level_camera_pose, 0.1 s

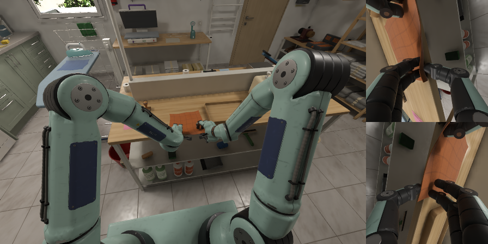R 119 677 570, -28 72 63, -31 -69 65, 20, tips 0 -22 174, 15 26 177, -15 14 179. L -30 681 544, 7 73 68, -6 68 -73, 0, tips 0 3 169, 15 -17 176, -15 -18 175. Camera 1585, 0 72 69, 100 0 0
R530669393472572563469431565020t500500500i500500500m500500500 L493670386507573568494568427000t500500500i500500500m500500500

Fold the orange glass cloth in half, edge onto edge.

R530672392472575561469433568008t500500502i500498501m500498499 L492672386506574566493567426000t500501502i500506499m500505500
